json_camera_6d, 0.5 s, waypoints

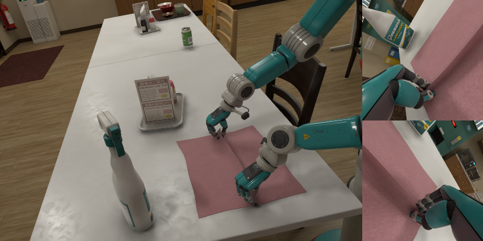R 105 49 892, 13 85 51, -98 20 -8, 1, tips 10 16 82, 13 27 80, 3 27 82, -8 28 81, -18 30 72. L 149 168 686, 13 84 52, 98 -20 8, 1, tips 10 -17 82, 13 -27 81, 4 -28 81, -8 -29 81, -18 -30 72. Camera 531, -15 -84 -52
{"right": {"position": [0.105, 0.049, 0.892], "rotation": [0.172, 0.489, -0.855, -0.977, 0.197, -0.084], "gripper": 0.001, "thumb": [0.010, 0.016, 0.082], "index": [0.013, 0.027, 0.080], "middle": [0.003, 0.027, 0.082], "ring": [-0.008, 0.028, 0.081], "little": [-0.018, 0.030, 0.072]}, "left": {"position": [0.149, 0.168, 0.686], "rotation": [-0.171, -0.500, 0.849, 0.977, -0.196, 0.082], "gripper": 0.001, "thumb": [0.010, -0.017, 0.082], "index": [0.013, -0.027, 0.081], "middle": [0.004, -0.028, 0.081], "ring": [-0.008, -0.029, 0.081], "little": [-0.018, -0.030, 0.072]}}

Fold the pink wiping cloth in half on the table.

{"right": {"position": [0.093, 0.004, 0.864], "rotation": [0.173, 0.487, -0.856, -0.984, 0.122, -0.129], "gripper": 0.000, "thumb": [0.011, 0.030, 0.078], "index": [0.013, 0.022, 0.077], "middle": [0.003, 0.025, 0.081], "ring": [-0.008, 0.029, 0.081], "little": [-0.018, 0.031, 0.072]}, "left": {"position": [0.136, 0.125, 0.657], "rotation": [-0.170, -0.495, 0.852, 0.984, -0.127, 0.123], "gripper": 0.000, "thumb": [0.011, -0.031, 0.078], "index": [0.013, -0.021, 0.078], "middle": [0.004, -0.027, 0.081], "ring": [-0.008, -0.028, 0.081], "little": [-0.018, -0.031, 0.072]}}
